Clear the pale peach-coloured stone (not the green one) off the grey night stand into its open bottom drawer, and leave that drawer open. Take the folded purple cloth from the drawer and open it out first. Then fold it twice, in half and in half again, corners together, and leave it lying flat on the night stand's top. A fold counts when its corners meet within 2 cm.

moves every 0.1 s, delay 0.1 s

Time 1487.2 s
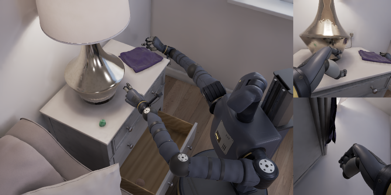C549 R498830651405519526478403491000t521544580i517547624m506544574r490540566l478539559e575818575 L489801518503560580582544464058t511478624i522396625m504413625r490457556l478458551e537777397

hold
R501500500500501500500
hold
hold
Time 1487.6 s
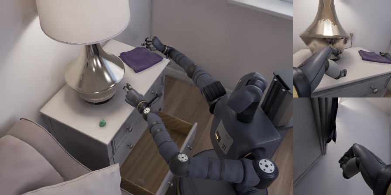C549 R498830651406520527477403491000t521544580i517547624m506544574r490540566l478539559e574818575 L489801518503560580582544464058t511478624i522396625m504413625r490457556l478458551e537777397

R501490497499497497500e520501502
R502481494499495494500
R504474493499494492500
R503472492498493491500
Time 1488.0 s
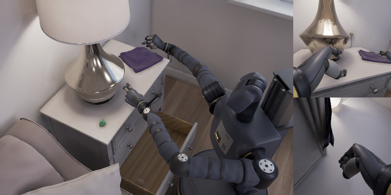C549 R498825649406526522472405491000t521544580i517547624m506544574r490540566l478539559e582818576 L489801518503560580582544464058t511478624i522396625m504413625r490457556l478458551e537777397

R503472491498493490500
R503472491498493490500
R503474490498493491500
R501478488498493491500
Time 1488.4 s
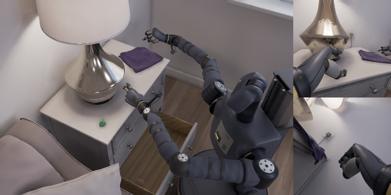C549 R500813645409541511458410490000t521544580i517547624m506544574r490540566l478539559e594807580 L489801518503560580582544464058t511478624i522396625m504413625r490457556l478458551e537777397

R500484486498493490500
R499488484498493490500
R498492482498493491500
R498496480498493491500
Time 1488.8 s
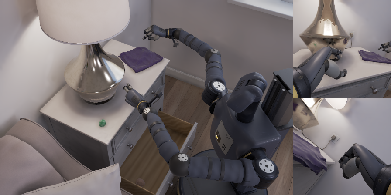C549 R500807638416554500446417488000t521544580i517547624m506544574r490540566l478539559e598796581 L489801518503560580582544464058t511478624i522396625m504413625r490457556l478458551e537777397

R498498479498493490500
R497498479498493490500
R497498480498493490500
R497499480498493491500
